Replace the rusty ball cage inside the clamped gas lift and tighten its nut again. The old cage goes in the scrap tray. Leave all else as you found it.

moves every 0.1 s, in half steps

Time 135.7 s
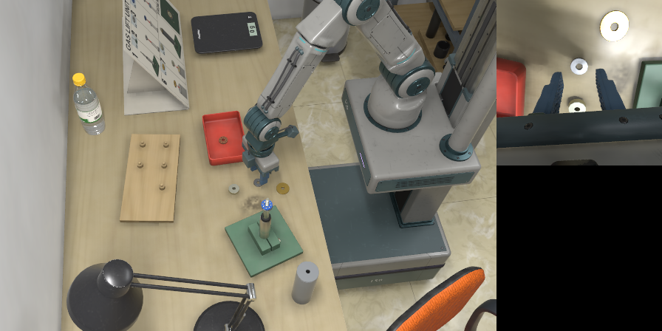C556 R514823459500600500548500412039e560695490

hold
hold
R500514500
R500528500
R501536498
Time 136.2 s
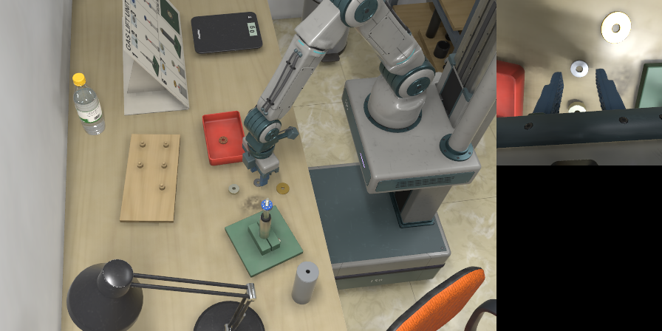C556 R514826459500600500548500412039e558696489

R499534497
R500528500
R500520500
R500510500
R500504500
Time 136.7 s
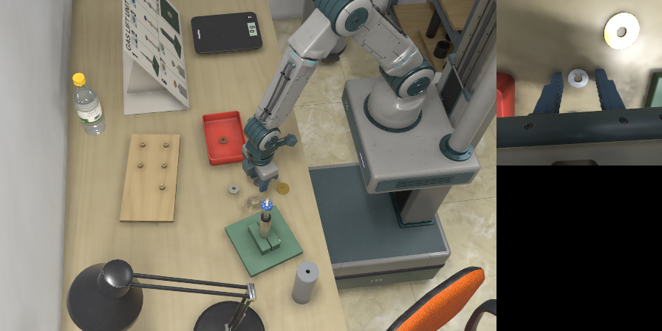C556 R514832459500600500548500412039e554699487

hold
R499500502500500500461
hold
hold
R500500500
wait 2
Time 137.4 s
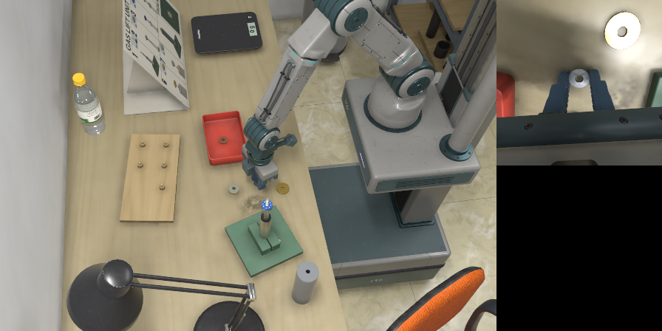C556 R514832459500600499548500412024e554699487

R500484500
R500468500
R500462500
R500468500
R500482500
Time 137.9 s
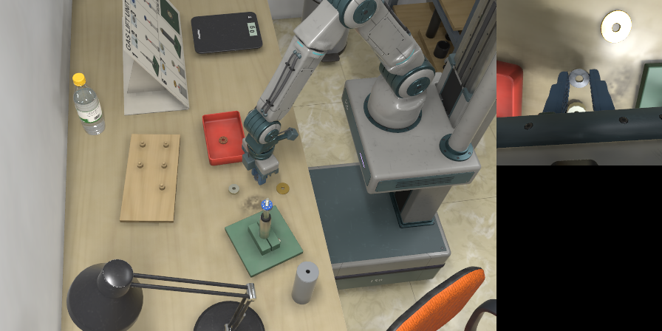C556 R514825459500600499548500412024e558696489

hold
hold
hold
R498480499496500507500
R497456497491500514500
R495426494488498524500
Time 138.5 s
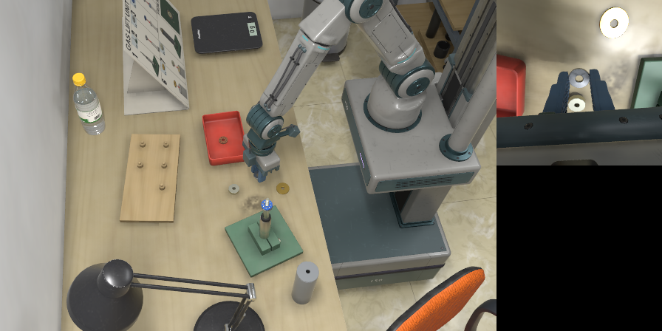C556 R514820459495600496548499412024e563693491

R494406492485494529500
R494394486485490529500
R495390484487490527500
R495390475491488522500
R498392468493486515500
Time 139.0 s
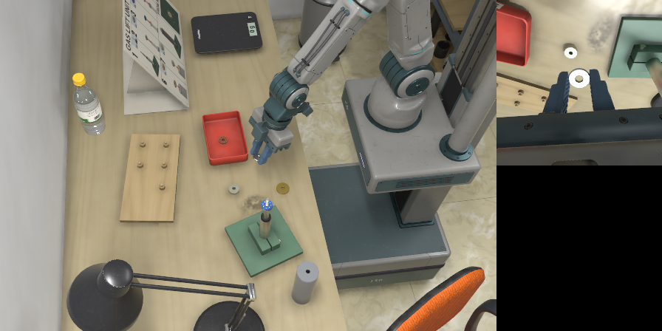C556 R512793455472594484555502416024e587681501

R501398458498484506500
R503404451503484499500
R507414437510484488500
R510426428515486480500
R511446418519488472500
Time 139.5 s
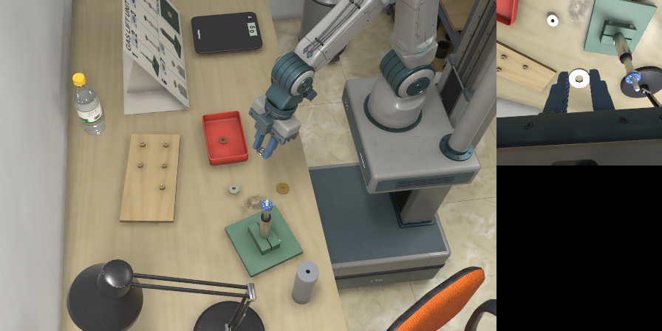C556 R514768440479596484566502425024e591680501

R511464411522488471500
R511482405520490475500
R511496407517494480500
R510510428510498488500
R506518456504498495500
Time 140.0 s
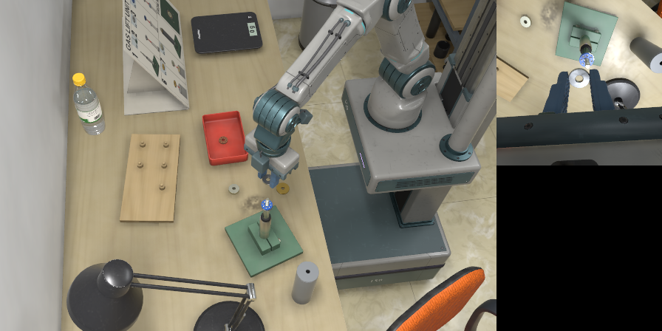C556 R517764417500600499572500431024e573689485

R502512482
R500504494500500500500
hold
hold
R499518502
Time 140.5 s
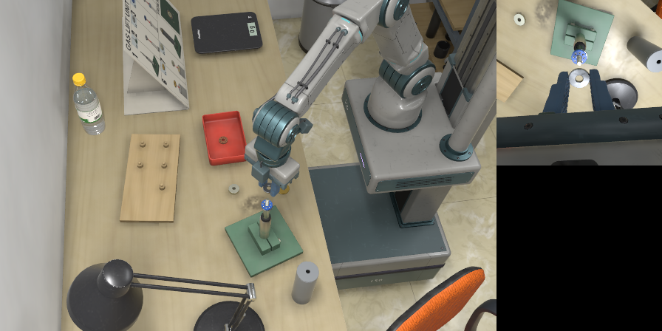C556 R518765415500600500572500431024e572690483

R500536500
R500546500
R500544500
R500536500
R500526500
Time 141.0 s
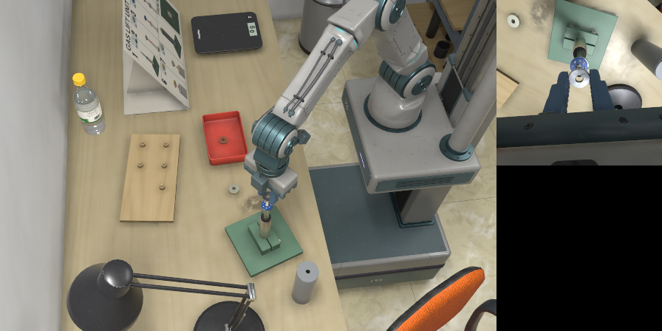C556 R517776415500600500572500431024e570692482

R500512500
hold
hold
R500510500
R502522501
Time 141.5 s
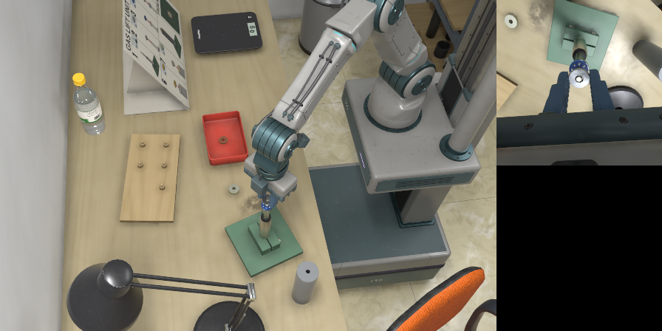C556 R518779415500600500572500431024e569692481

R499526502
R499520502500500500515
R499512502
hold
hold
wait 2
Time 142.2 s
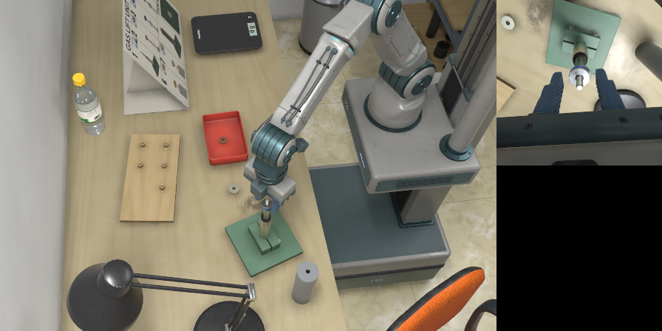C556 R517783415500600500572500431039e568693481

R500480500
R503460499497500501500
R511446499491498508500
R522446496485498514536
R542460494479496519500
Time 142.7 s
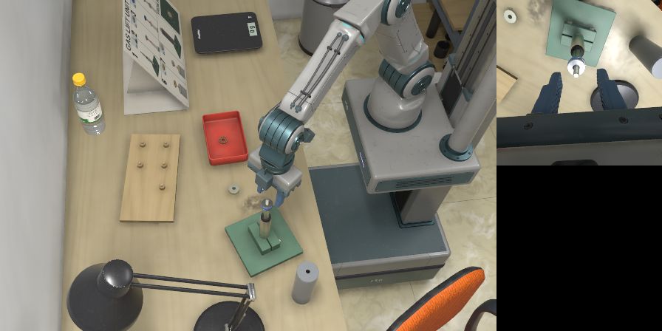C556 R520773414495600494573500431057e574689485

R560478490474492521500
R576492480475488519500
R584500468478484516500
R574510446484482510500
R557518426492480506500
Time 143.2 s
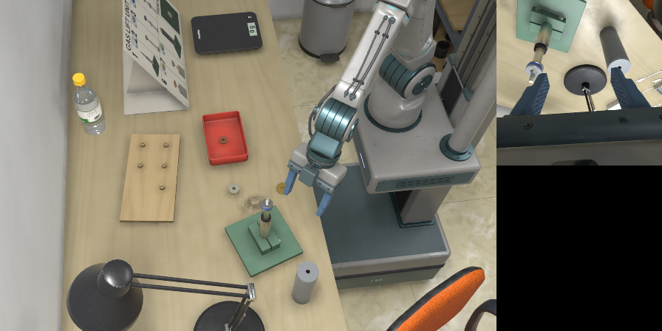C556 R538771407482595473580499440075e590681493

R532530412494480505500
R516542409492482506500
R506554422492486506500
R502560442492490506500
R498554466
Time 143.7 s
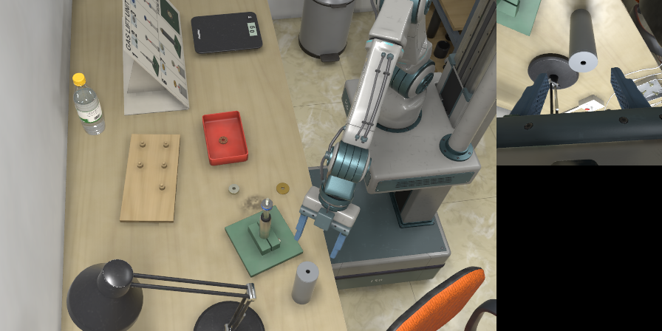C556 R543783386481592465588500452075e582687480

R498540487497498501500
R499520497
hold
hold
hold
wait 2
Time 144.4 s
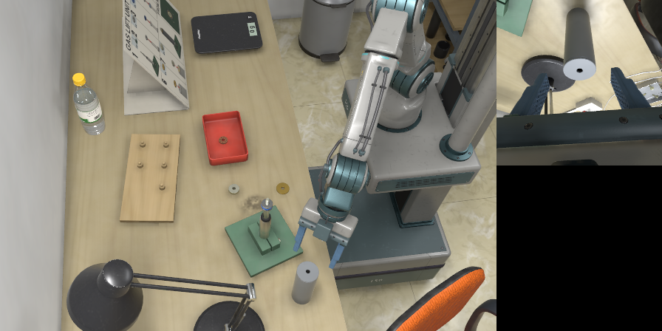C556 R543788384481591464588500453075e580689477

R496522492
R490544484
R487566475
R486574472
R489564476
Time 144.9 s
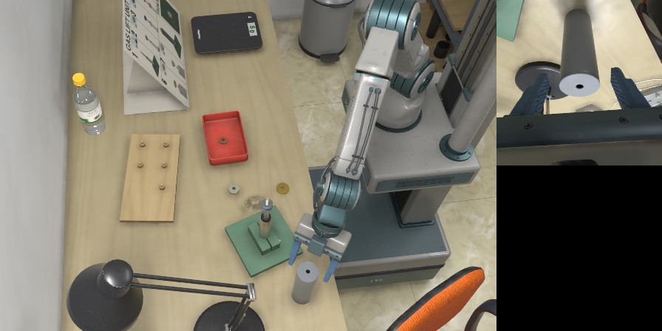C556 R541800380481591464588500453075e576695468

R491542482
R496518492
hold
hold
R500500500500498500460
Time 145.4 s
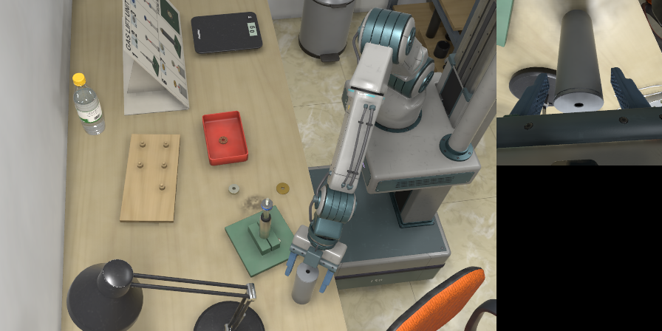C556 R539806377481591464588500453075e574698464

R500500500500498500460
R500500500500500500460
R500500500500500500490
R500500500500500500490
R500500500500500500490
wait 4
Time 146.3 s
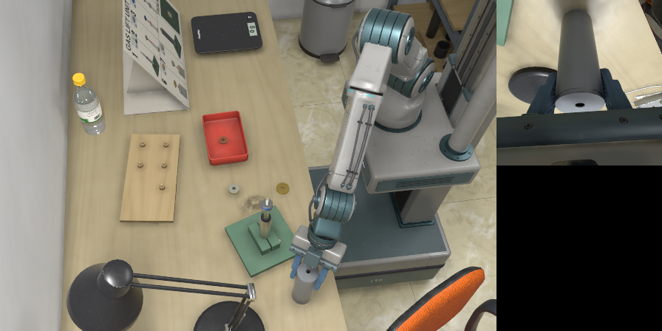C556 R539806377481591464589500453049e574698464

R500478500
R499456502
R499446502
R499452502
R501470498
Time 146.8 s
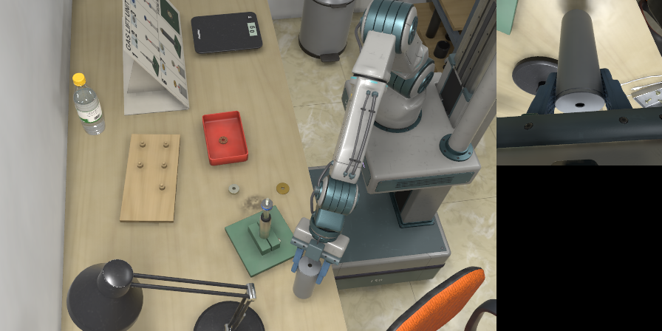C556 R539797377481591464589500454049e575695468

R500486500
hold
hold
R499476502
R499450502500502500500
R496418505497506501500
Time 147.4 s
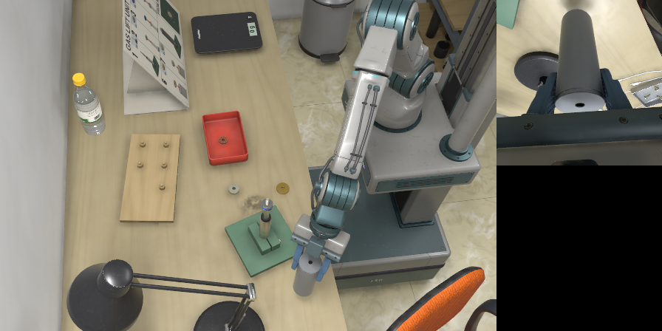C556 R539792378481591464588500453049e576693471

R495400509497508501500
R489390515500510500500
R485392520500512500500
R480394529500514500500
R475398540500516500500
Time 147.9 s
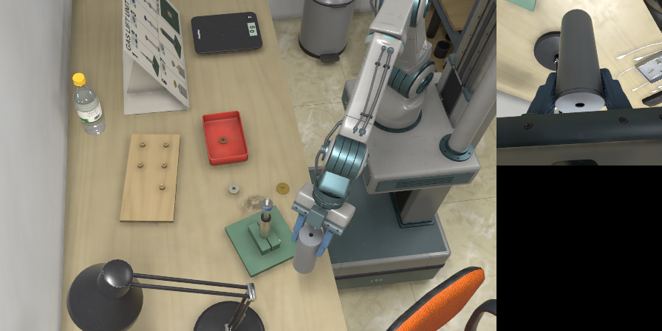C556 R536765382478591466583499445049e583687480

R465408552499518502500
R457420562499518502500
R449438576500516500500
R444454585500512500500
R443476587500510500500
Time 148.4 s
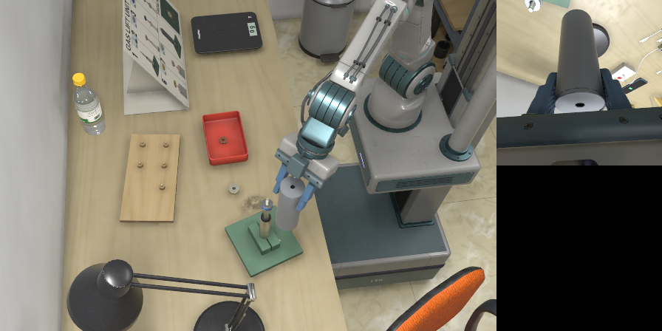C556 R525746399473591469575499434049e588682491

R449492582500508500500
R462506561
R475512538
R490510518
hold
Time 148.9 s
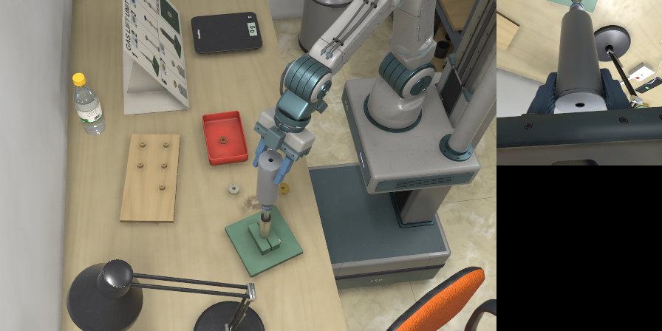C556 R516747413472591470572499431049e590681496

hold
hold
R500516500
R500534500
R500538500
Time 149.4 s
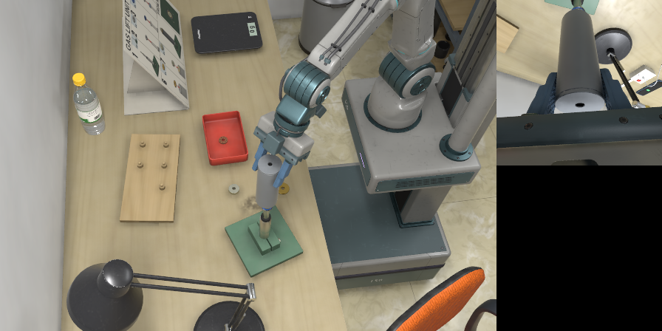C556 R515752413472591470572500431049e590681496

R502530501
R502522501
R502516501
hold
R500500500
